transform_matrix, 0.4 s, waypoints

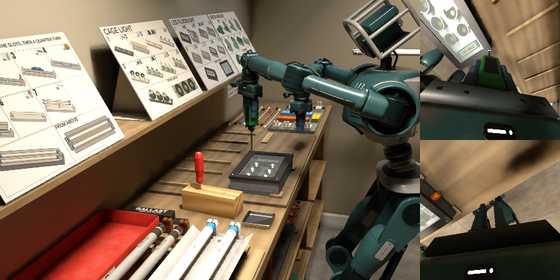R 311 -210 137, 1 0 -100, -50 -86 -1, 17. L 514 -67 232, 1 0 -100, 59 -80 0, 42. Base. Camera 374 1756 675, 16 -94 -29, -99 -16 -2
right matrix: 0.865 -0.502 0.009 0.311 -0.502 -0.865 0.004 -0.210 0.006 -0.008 -1.000 0.137; gripper: 0.017
left matrix: 0.805 0.593 0.009 0.514 0.593 -0.805 0.001 -0.067 0.008 0.005 -1.000 0.232; gripper: 0.042
base: 0.000 0.000 0.000

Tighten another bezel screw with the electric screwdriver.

right matrix: 0.865 -0.502 0.006 0.312 -0.502 -0.865 0.005 -0.210 0.003 -0.007 -1.000 0.137
left matrix: 0.796 0.606 0.004 0.513 0.606 -0.796 0.010 -0.068 0.009 -0.005 -1.000 0.228; gripper: 0.032
